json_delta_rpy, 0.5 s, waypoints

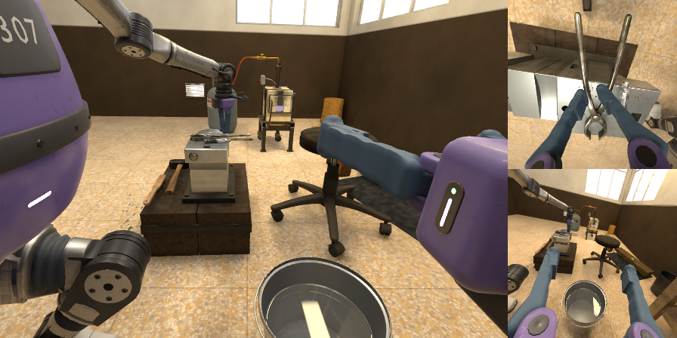R 501 -124 492, 9 99 -7, 99 -9 -6, 100. L 339 737 279, 1 0 -100, 41 -91 0, 16. Camera 373 -298 548, 8 92 -39, 100 -7 3

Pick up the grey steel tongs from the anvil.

{"right": {"position": {"x": 0.1, "y": -0.2, "z": -0.1}}, "left": {"position": {"x": -14.6, "y": 4.9, "z": -17.3}, "rotation": {"roll": 0.1, "pitch": 0.7, "yaw": -4.3}, "grip": 0.18}}
